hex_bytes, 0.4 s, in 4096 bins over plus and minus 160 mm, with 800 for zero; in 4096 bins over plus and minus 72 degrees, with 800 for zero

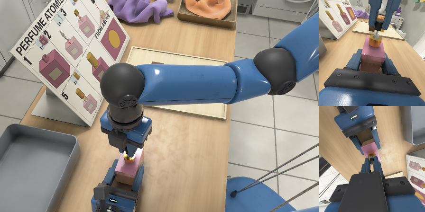R -44 574 302, 0 100 0, -91 0 41, 14. L -47 660 286, 24 24 94, 97 0 -24, 56. Base. Camera 703, 4 80 60, 100 -5 0

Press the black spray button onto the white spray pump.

7EC7F6819800800800EAF80080080080080080076F800800800
